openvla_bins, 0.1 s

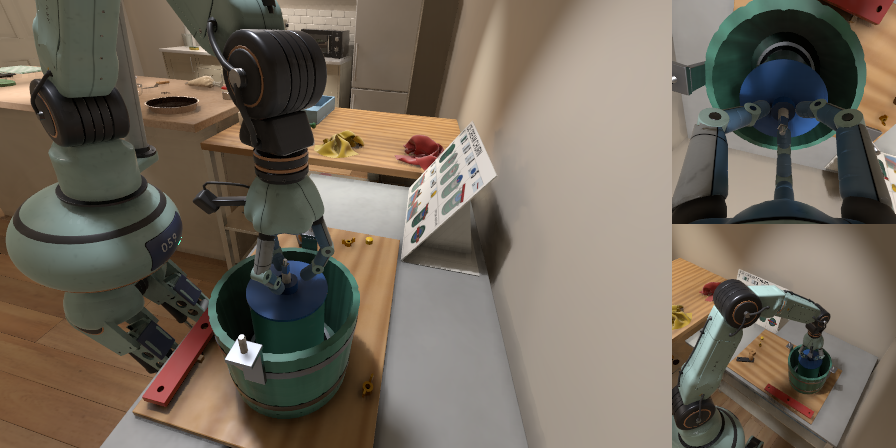R -66 68 429, -4 84 54, 41 -48 77, 33, tips 0 -27 145, 21 12 145, -20 12 145. Base. Camera 1295, 4 -83 -56

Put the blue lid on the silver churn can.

127 119 122 128 139 135 90 128 128 128 129 128 128 127 129 128 128 128 128
